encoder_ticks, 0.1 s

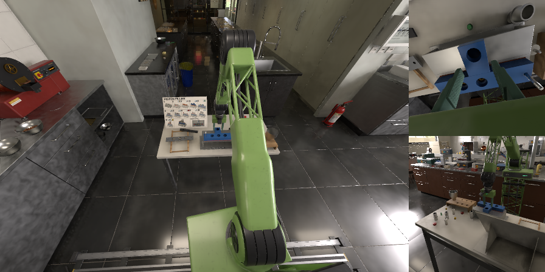R joints 7 52 106 1 24 0, 834 -101 135, -3 1 -100, -15 -99 0, 60. Torso joints 816. Base. Camera 18 179 938, 68 -13 -72, -19 -98 0
2133,2639,3255,2054,2316,2053,60,816,0,0,2048

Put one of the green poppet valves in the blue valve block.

2133,2663,3152,2048,2446,2059,60,815,0,0,2048
